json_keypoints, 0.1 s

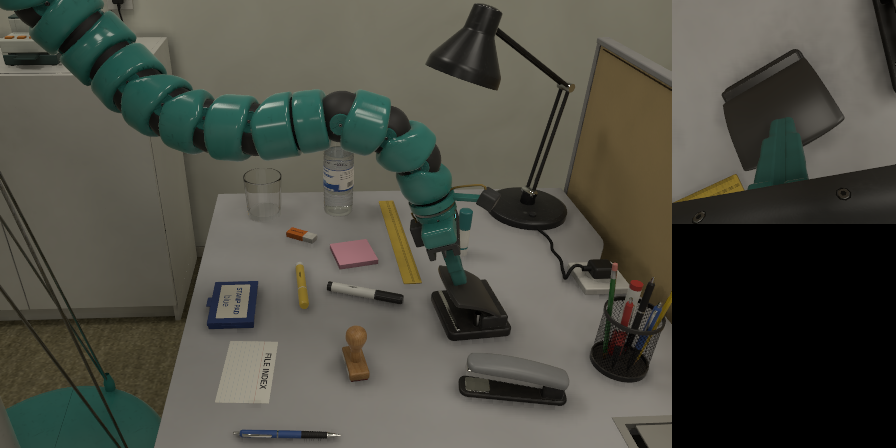R 474 -731 836, 20 -31 -93, -84 -55 0, 0. Camera -238 -1106 1396, 64 57 -51, 67 -74 1
{"arm": {"points": [449.2, -693.9, 947.4, 482.1, -725.7, 836.0, 465.4, -736.6, 836.0]}}

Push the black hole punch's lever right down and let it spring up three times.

{"arm": {"points": [450.5, -695.4, 957.1, 483.5, -726.6, 845.5, 466.1, -738.0, 845.5]}}
